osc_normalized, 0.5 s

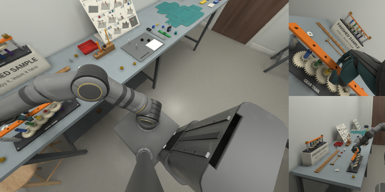R 453 397 102, 3 1 -100, 100 0 3, 10, tips 14 23 91, 15 53 92, 5 38 53. Base. Camera -17 115 551, 31 -32 -90, -72 -69 0

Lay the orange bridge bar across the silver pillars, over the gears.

[0.004, 0.003, -0.025, 0.008, -0.010, -0.014, 1.00, 0.000, 0.000, 0.000, 0.000, 0.000, 0.000, 0.000, 0.000, 0.000, 0.000, 0.000, 0.000]
